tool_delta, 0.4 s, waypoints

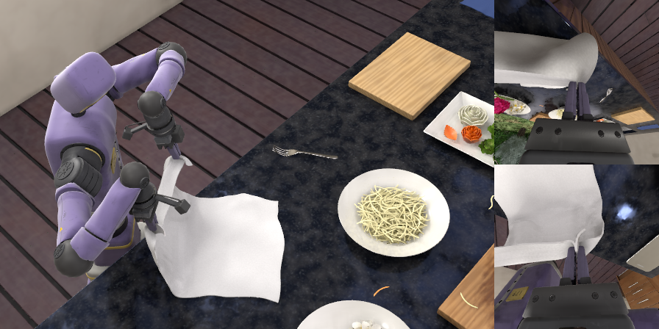R -303 1227 888, 5 100 -1, -16 0 -99, 2. L -265 1226 1112, 18 98 -3, 16 0 99, 2. Camera 1440, -5 75 65, 100 6 0

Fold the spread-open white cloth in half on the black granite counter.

R552522516499514497498 L457479520499480497502
